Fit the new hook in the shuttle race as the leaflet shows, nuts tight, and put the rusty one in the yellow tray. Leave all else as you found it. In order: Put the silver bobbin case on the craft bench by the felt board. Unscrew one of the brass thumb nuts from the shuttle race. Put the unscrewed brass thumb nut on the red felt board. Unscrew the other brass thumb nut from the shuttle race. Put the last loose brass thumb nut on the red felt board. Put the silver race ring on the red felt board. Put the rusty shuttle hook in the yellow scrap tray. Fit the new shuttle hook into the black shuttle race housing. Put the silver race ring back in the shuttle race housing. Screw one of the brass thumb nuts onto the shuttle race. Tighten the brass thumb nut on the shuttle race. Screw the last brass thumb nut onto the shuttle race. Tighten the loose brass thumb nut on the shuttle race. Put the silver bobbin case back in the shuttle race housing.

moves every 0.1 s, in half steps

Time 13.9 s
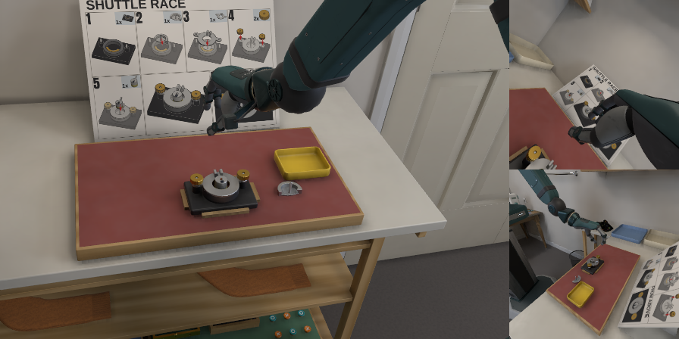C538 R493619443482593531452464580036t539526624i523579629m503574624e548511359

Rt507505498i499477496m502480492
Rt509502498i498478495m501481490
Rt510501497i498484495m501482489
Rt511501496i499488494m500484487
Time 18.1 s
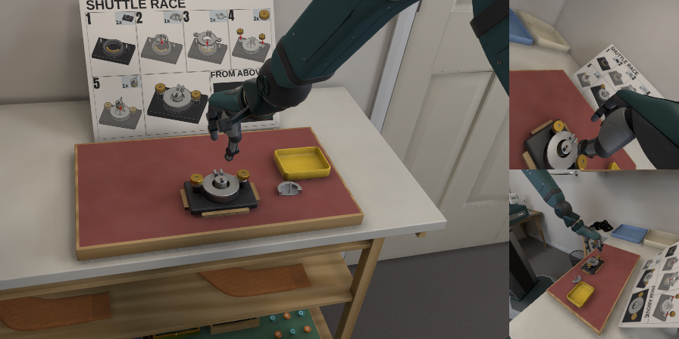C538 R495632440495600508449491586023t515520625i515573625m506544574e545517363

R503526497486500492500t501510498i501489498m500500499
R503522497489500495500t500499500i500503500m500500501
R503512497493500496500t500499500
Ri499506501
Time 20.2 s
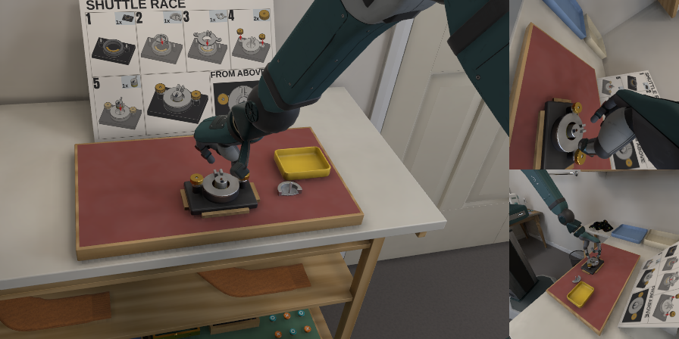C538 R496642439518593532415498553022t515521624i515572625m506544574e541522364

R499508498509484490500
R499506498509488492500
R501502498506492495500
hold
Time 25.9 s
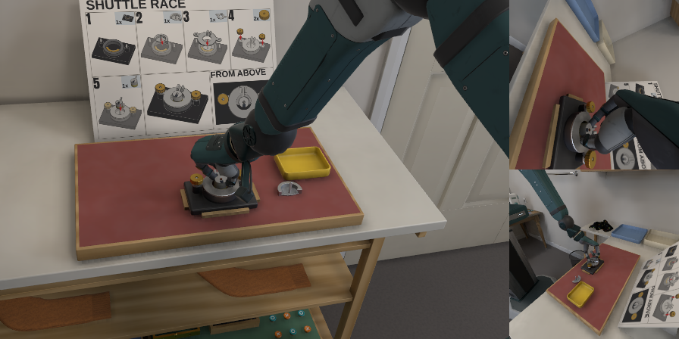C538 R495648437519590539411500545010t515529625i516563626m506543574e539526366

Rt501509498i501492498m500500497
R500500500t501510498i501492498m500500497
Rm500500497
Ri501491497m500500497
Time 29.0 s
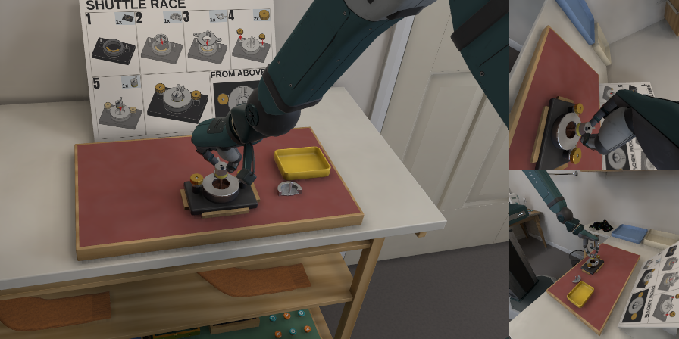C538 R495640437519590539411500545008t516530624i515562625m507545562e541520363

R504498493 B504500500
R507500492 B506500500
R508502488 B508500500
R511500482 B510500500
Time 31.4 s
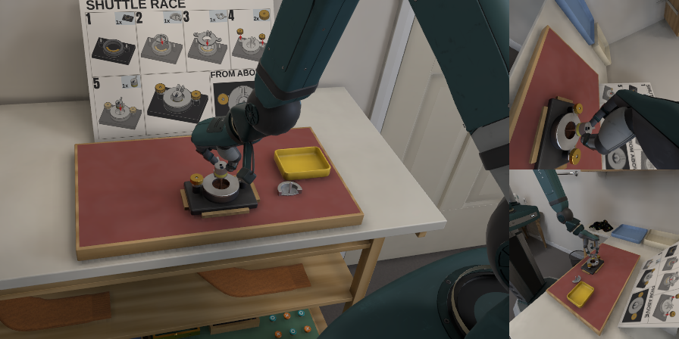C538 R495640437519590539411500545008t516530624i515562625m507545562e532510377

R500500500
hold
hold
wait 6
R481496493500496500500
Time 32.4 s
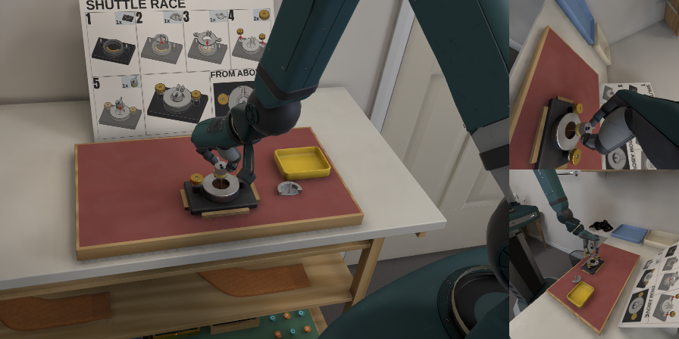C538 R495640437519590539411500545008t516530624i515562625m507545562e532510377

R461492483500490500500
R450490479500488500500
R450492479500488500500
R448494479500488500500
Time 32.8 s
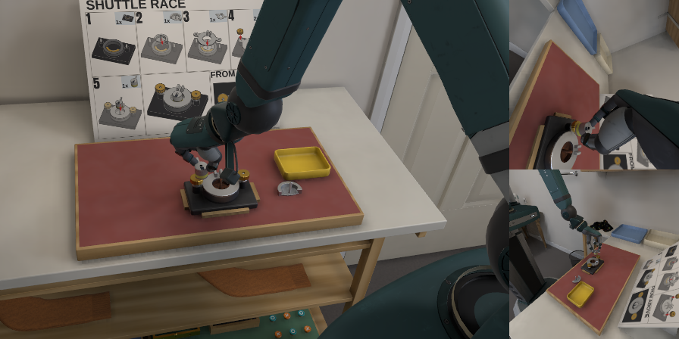C538 R485638433516590540407500537008t516530624i515562625m507545562e529509375

R447496476500488500500
R443500475500488500500
R437502473500488500500
R431506472500486500500
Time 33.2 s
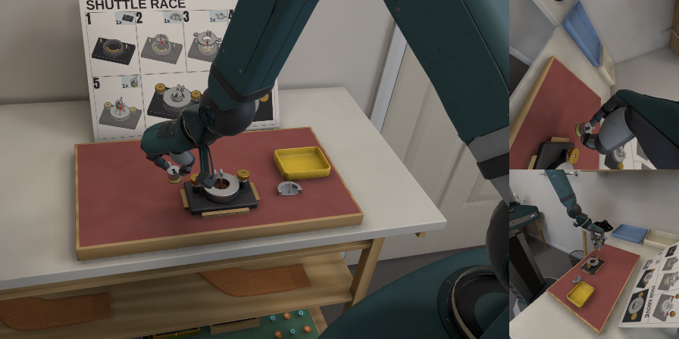C538 R473638428513590541404500529008t516530624i515562625m507545562e524511372

R428508467500486500500
R427512466500486500500
R425512466499486502500
R427514466499486502500
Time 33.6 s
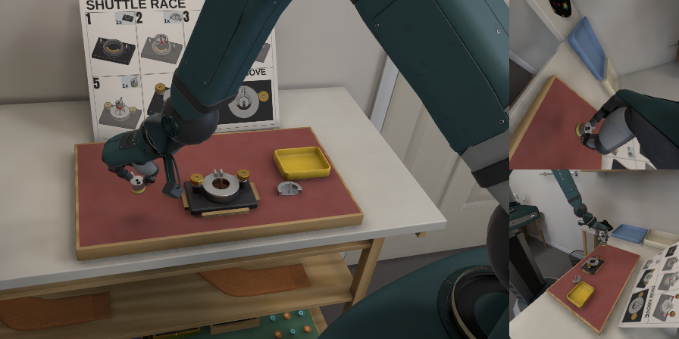C538 R458640422508590542402500519008t516530624i515562625m507545562e517514369

R430516467500486500500
R439518472500488500500
R448518477499490502500
R463518483499494502500
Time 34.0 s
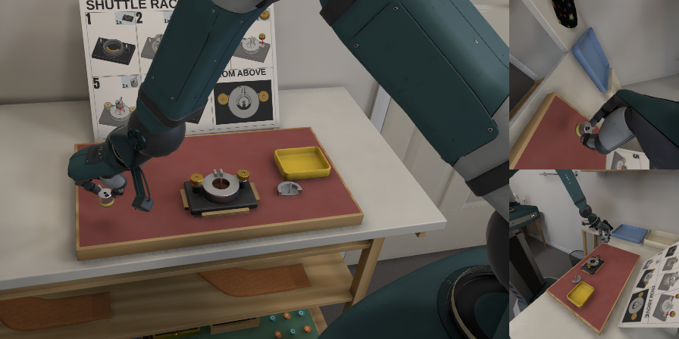C538 R448644418506590543401500512008t516530624i515562625m507545562e511519367

R476516489499496502500
R488516492
R495514496
R499514498
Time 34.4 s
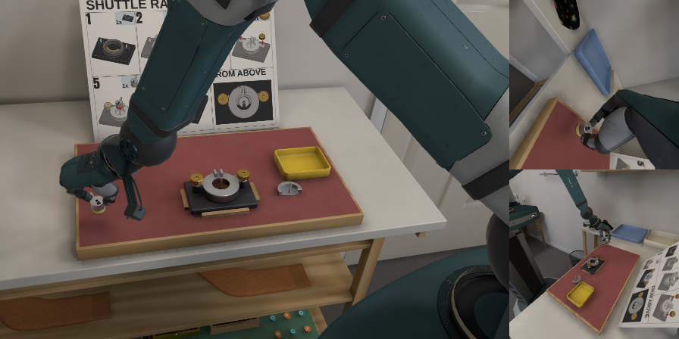C538 R445647416504590543401500511008t516530624i515562625m507545562e508522367

R501516498
R500516500
R500516500
R502516501
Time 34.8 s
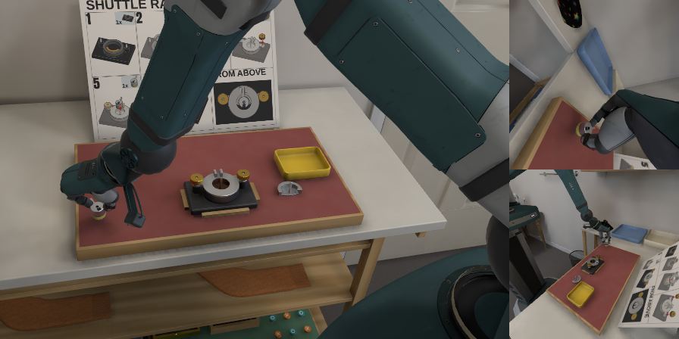C538 R444651416504590543401500511008t516530624i515562625m507545562e507525368

R502516501
R500510500
R500504500
hold
hold
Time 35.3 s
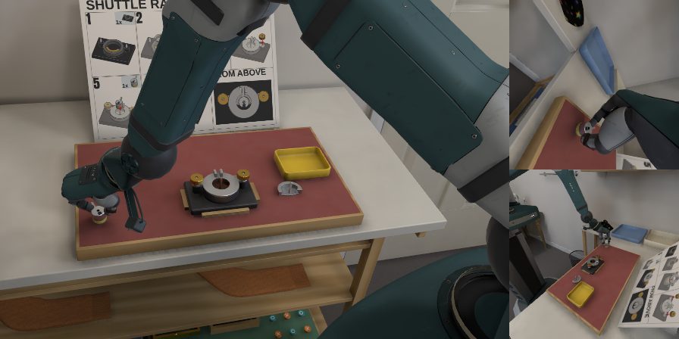C538 R445653416504590543401500511008t516530624i515562625m507545562e506527369

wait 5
R500502500
R500504500
R500504500
R500504500
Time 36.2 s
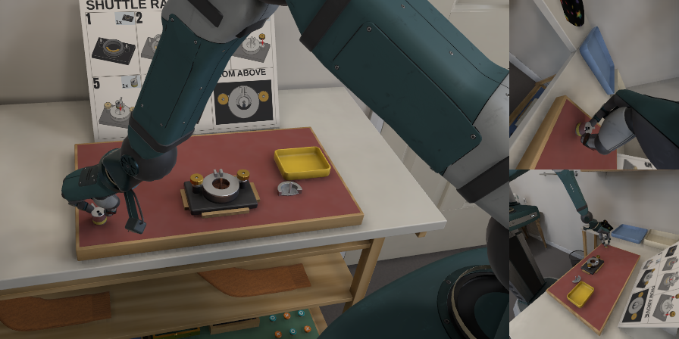C538 R445653416504590543401500511008t516530624i515562625m507545562e506527369

hold
hold
hold
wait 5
Rt500505499i501495499
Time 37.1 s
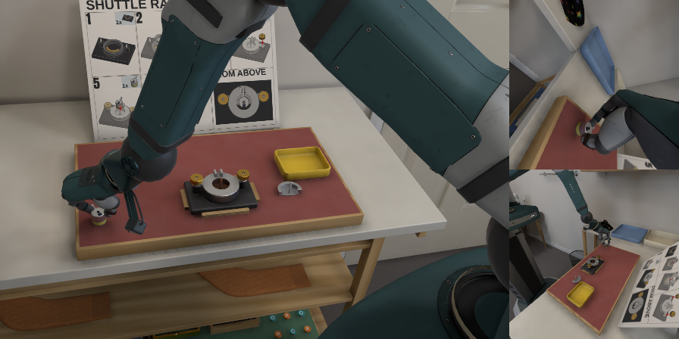C538 R445654416504590543401500511008t516530624i515562625m507545562e506527369

Rt500501500i500499500
Rt500498500i500502500
Rt500496500i500504500
Rt500492500i500509500m500500502
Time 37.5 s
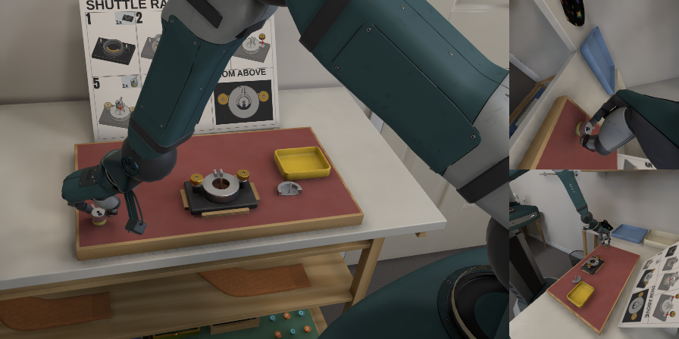C538 R445654416504590543401500511012t515528624i515564625m507545562e506527369

Rt500492500i500509500m500500504
Rt500495500i500506500m500500507
hold
Rm499500506
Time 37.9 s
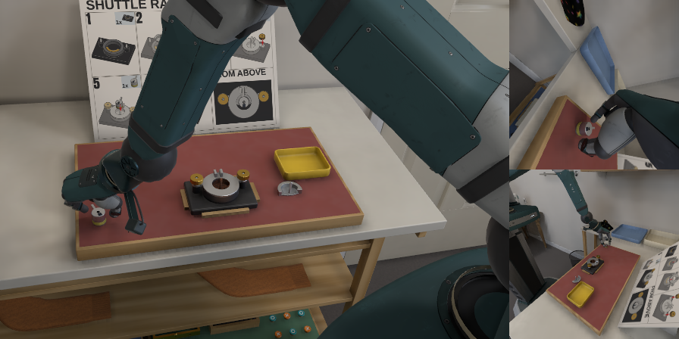C538 R445654416504590543401500511023t515521624i515572625m507545569e506527369

Rm499499505
Rm500499504
Rm500500502
Rm500500501
Rm500500501
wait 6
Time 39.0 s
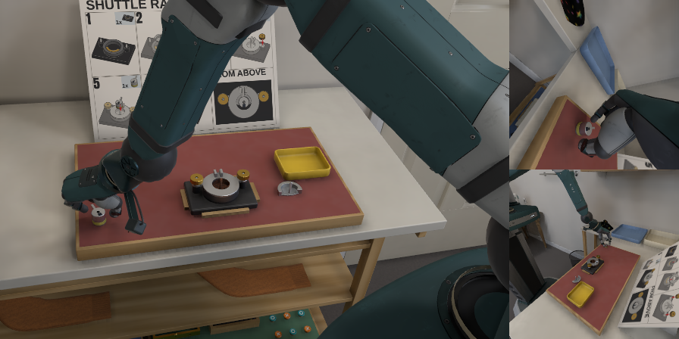C538 R445654416504590543401500511023t515521624i515573625m506544574e506527369

R500482500
R500464500
R500456500
R502458501
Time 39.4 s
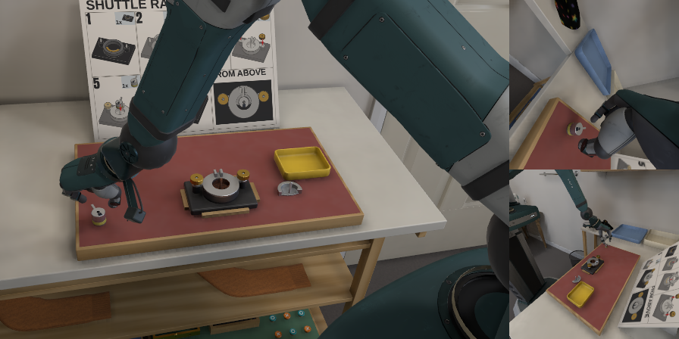C538 R445647416504590543401500511023t515521624i515573625m506544574e508523368

R500466500
R500474500
R502482501
R501490502
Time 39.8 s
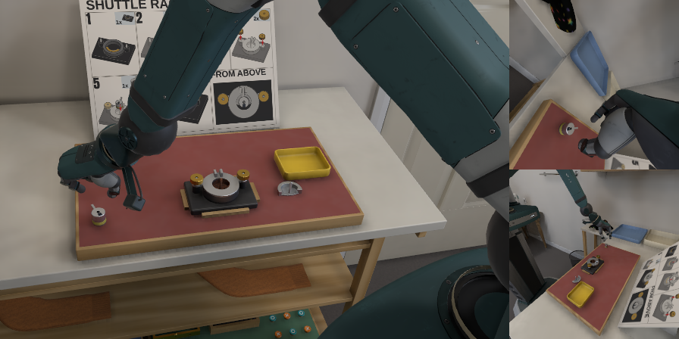C538 R445642416504590543401500511023t515521624i515573625m506544574e510519366

R503492503498500499500
R503492503498502499500
R506492502496504499500
R508494502496504499500
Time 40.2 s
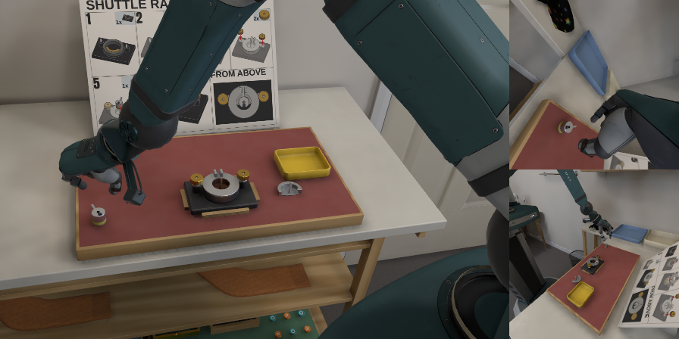C538 R445640416506591541401500513023t515521624i515573625m506544574e511518366

R507494504496504499500
R508494507494506498500
R510494507494506498500
R510494507492506498500
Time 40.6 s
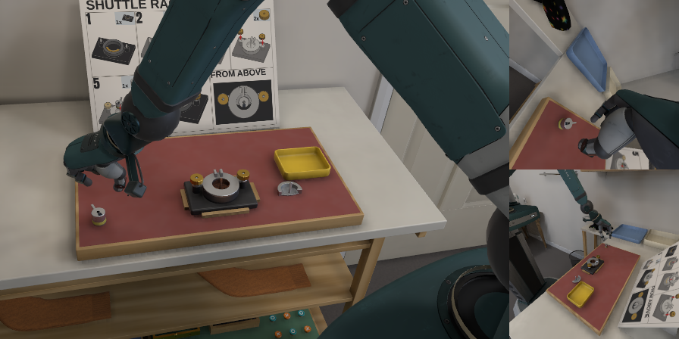C538 R447639417508592538401502516023t515521624i515573625m506544574e512517366

R512494508492508498500
R514494508492510498500
R516496509490510497500
R518496511490510497500
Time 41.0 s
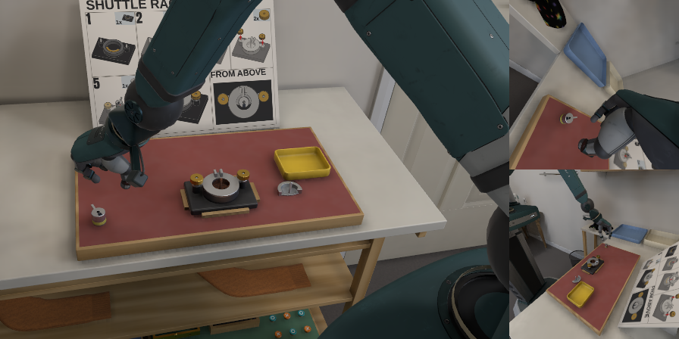C538 R450639419512594531403505523023t515521624i515573625m506544574e514515367

R518494511490512497500
R519494512488512497500
R519496512488514497500
R521496514488514497500
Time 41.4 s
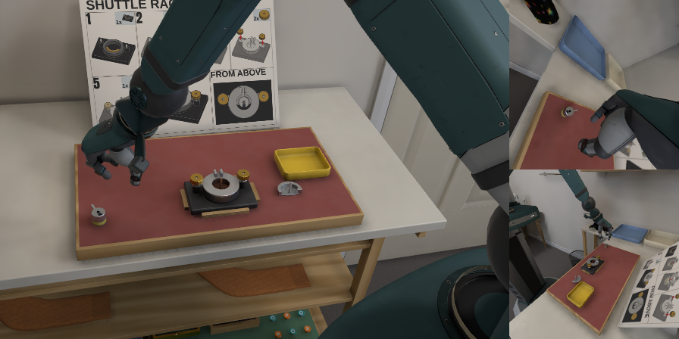C538 R454638421517596522405509531023t515521624i515573625m506544574e516515368

R523496515489514495500
R525496515487516494500
R525496515487518496500
R525498515487518496500
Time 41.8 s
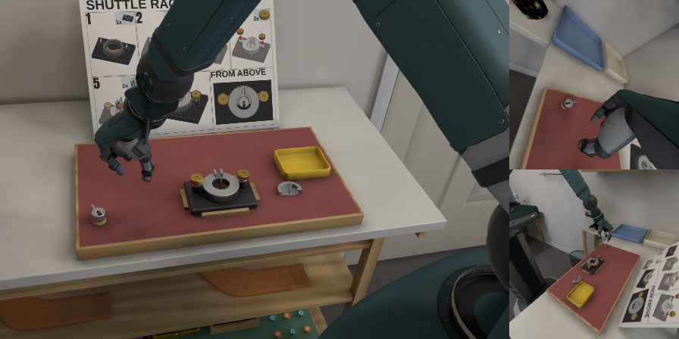C538 R459637423522597511410515541023t515521624i515573625m506544574e518514370

R527498516485520494500
R530498517485520494500
R532498520485522494500
R532498518485522496500
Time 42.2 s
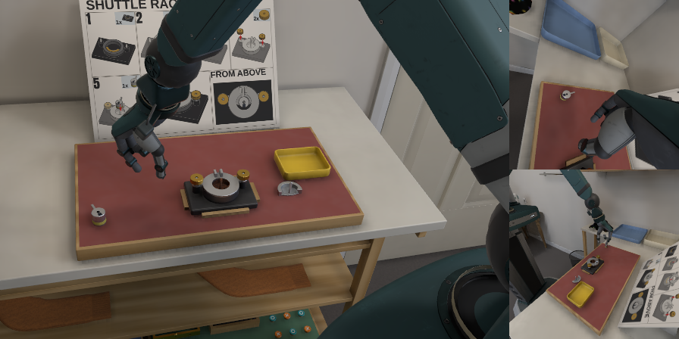C538 R465637426526596497418524551023t515521624i515573625m506544574e520515372

R532498520485524494500
R534498520485524494500
R536498521483524493500
R536500519483526493500
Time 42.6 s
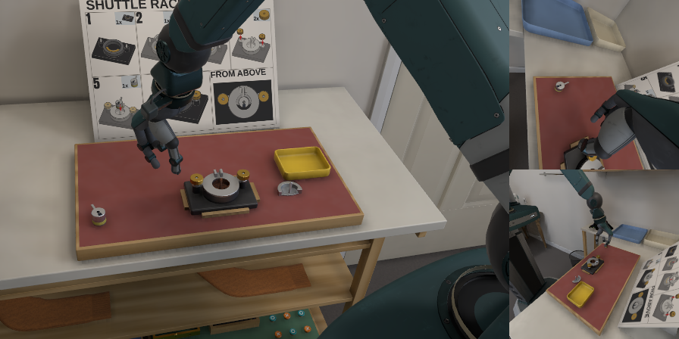C538 R472636429529594482429534561023t515521624i515573625m506544574e522516375

R538500521483528493500
R539500522483528493500
R539500524484528491500
R541500524484530491500
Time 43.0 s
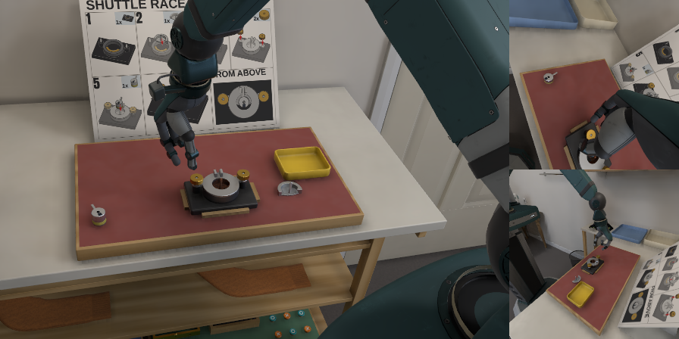C538 R480636433528589465444545570023t515521624i515573625m506544574e524518380

R543502525482532491500
R543502525482532491500
R545502525482532491500
R541502522484530491500
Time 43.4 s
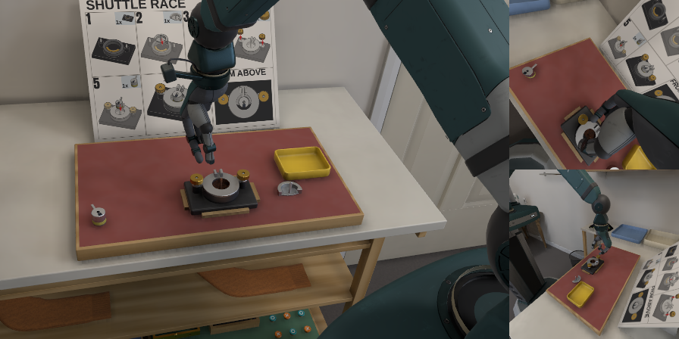C538 R487636437525583450462556574023t515521624i515573625m506544574e527522385

R527500514490520493500
R511500505
R500498500500502500500
hold
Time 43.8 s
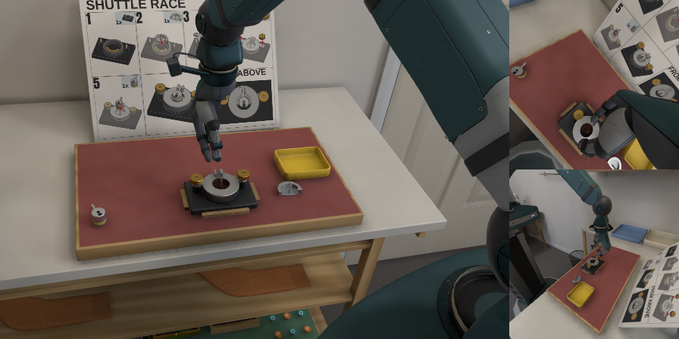C538 R491636438522580444471560574023t515521624i515573625m506544574e528524387

R500500500
Rt505504501i502496500m499499498
Rt504504501i502497500m499499497
Rt504506500i502497500
Rt504507499i502497500m500500497
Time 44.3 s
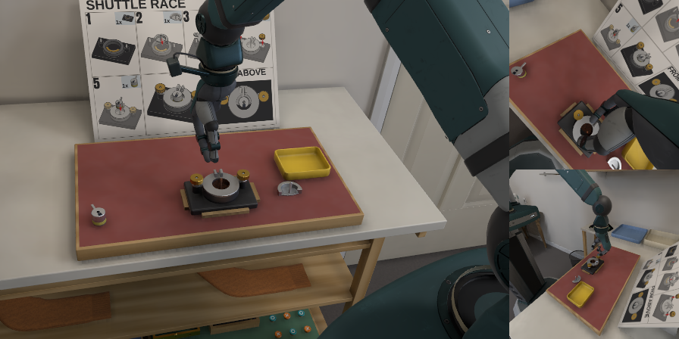C538 R491636438522580444470560574017t519525625i517570625m505543572e528523387

Rt504508499i502497500m500500497
Ri501497500m500500497
Rt503506500i502496500m500499497
Rt502506500
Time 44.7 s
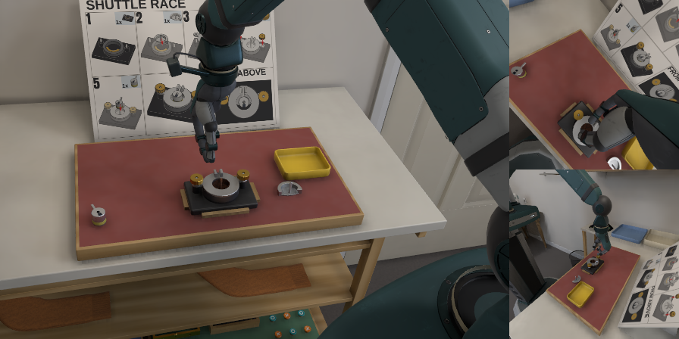C538 R491636438522580444470560574007t523532624i519566626m505543568e528523387

Rt502506499i501496499m500499498
Rt502507499i501496499m500499498
Rt502507498i501496499m500499498
Rt502506499i501497500m500499498
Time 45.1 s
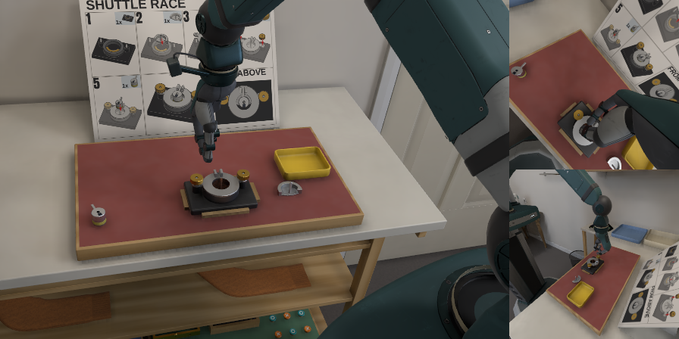C538 R491636438522580444470560575000t525540623i521561625m505541566e528523387

Rt502507499i501497500m500499498
Rt501506499i500497500
Rt501504499i500496499
Ri500495499
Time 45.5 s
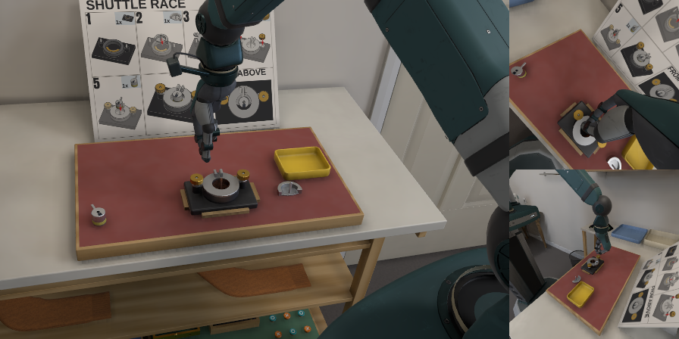C538 R491636438522580444470560574000t527546622i522557624m506540564e528523387

hold
Ri499495498
Rt499491503i499495498
Rt501494501i499495498
hold
Rt501496500i500496499
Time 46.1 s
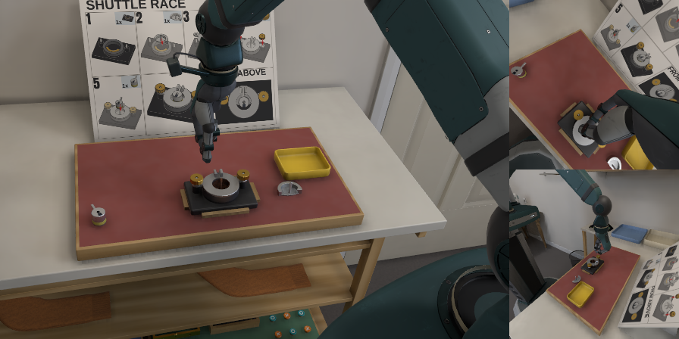C538 R491636438522580444470560575000t528540624i521552623m506540564e528523387

Rt501495501i500496499
Rt501494501i500496499
Rt501494501
Rt501495500
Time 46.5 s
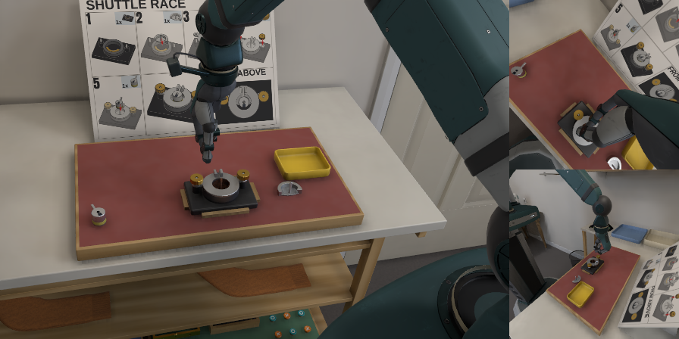C538 R491636438522580444470560575000t529534624i521548622m506540564e528523387

Rt501495500
Rt500495500
Rt500494501
Rt501494500
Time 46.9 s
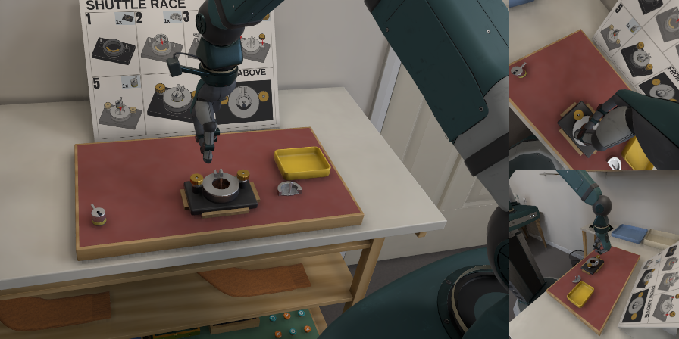C538 R491636438522580444470560575001t529528625i521548622m506540564e528523387

Rt501496500
Rt502506500
Rt502507500
Rt502507499
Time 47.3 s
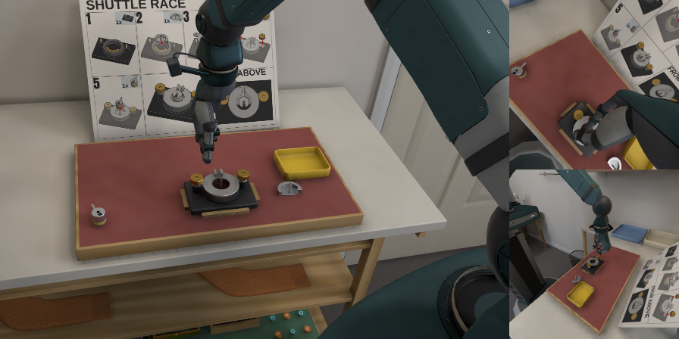C538 R491636438522580444470560575002t531527625i521548622m506540564e528523387

Rt501510498
Rt501509498
Rt501508498
Rt501507498
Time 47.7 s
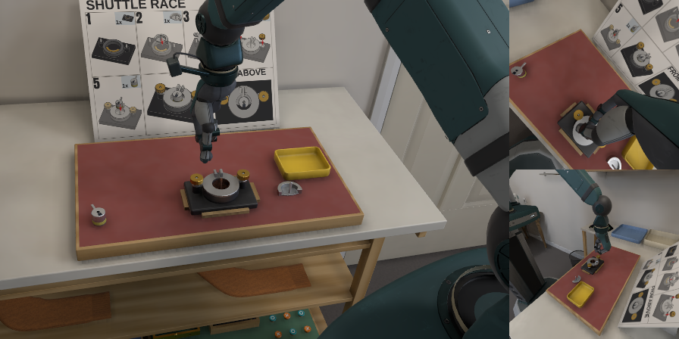C538 R491636438522580444470560574000t532538623i521548622m506540564e528523387

Rt501507498
Rt501506499
Rt501505499
hold
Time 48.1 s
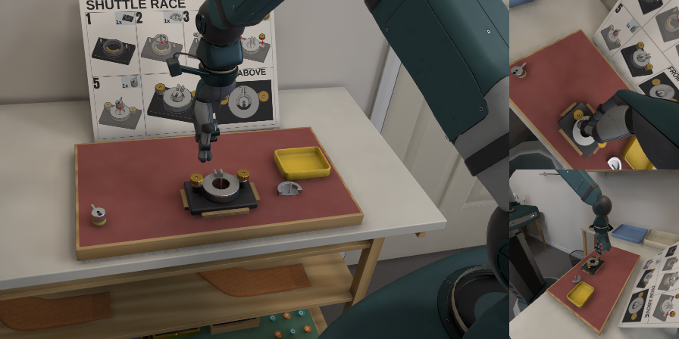C538 R491636438522580444470560574000t534545622i521548622m506540564e528523387

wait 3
Rt500501499
hold
hold
R500506500t506501499
R500510500t509501499
R500516500t508501499
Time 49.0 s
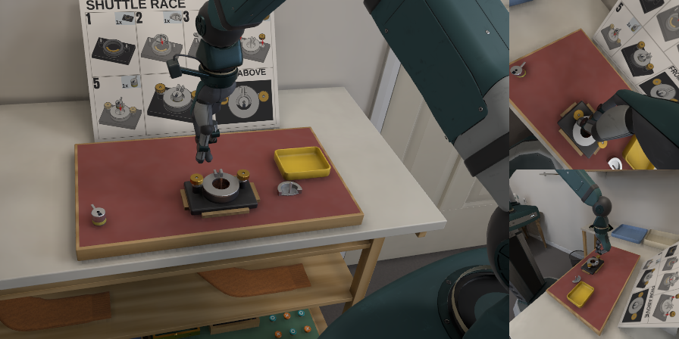C538 R491637438522580444470560574000t539547620i521548622m506540564e528524387

R500518500t507500498
R500518500t507500498
R500516500t508500498
R500516500t507500498
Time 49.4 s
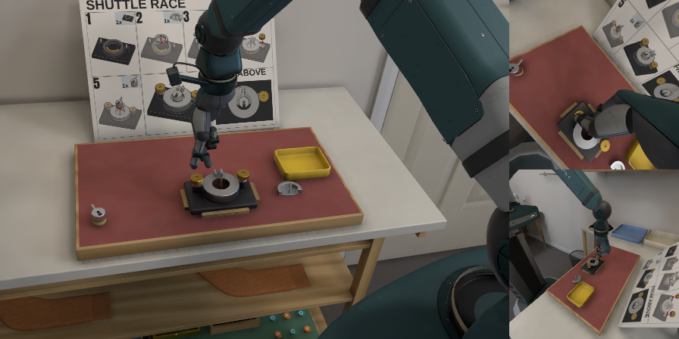C538 R491641438522580444470560574000t548547618i521548622m506540564e528526388

R502514501t507501497
Rt507501497
R500502500t507501497
Rt507501497
